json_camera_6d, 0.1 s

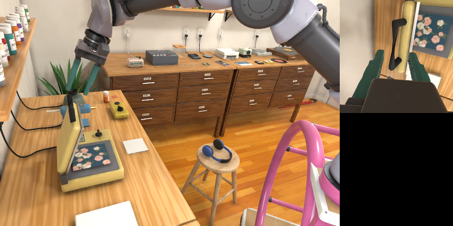R -274 -73 689, -45 84 29, 80 24 55, 39. Camera 618, 9 -87 -48
{"arm": {"position": [-0.274, -0.073, 0.689], "rotation": [-0.398, -0.479, 0.782, 0.798, 0.239, 0.553], "gripper": 0.039}}

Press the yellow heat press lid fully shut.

{"arm": {"position": [-0.275, -0.072, 0.690], "rotation": [-0.398, -0.477, 0.784, 0.798, 0.241, 0.552], "gripper": 0.039}}
